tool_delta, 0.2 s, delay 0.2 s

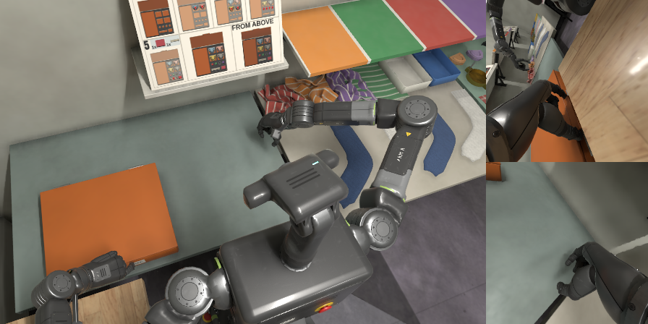R 159 1003 696, 3 100 -9, -71 9 70, 25, tips 14 19 124, 15 74 125, 6 44 74, -10 40 66, -21 39 59. L -294 1030 241, -13 92 37, -94 0 -33, 53, tips 16 2 126, 16 -89 126, 6 -45 63, -10 -43 56, -22 -42 51. Base. Camera 1901, 6 86 51, 100 -7 0

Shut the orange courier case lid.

R500500500500500500500t500500500i500500500m500500500r500500500l501501499 L499502502499501499485t500492502i500514500m500500500r500500500l501501501 B500500500
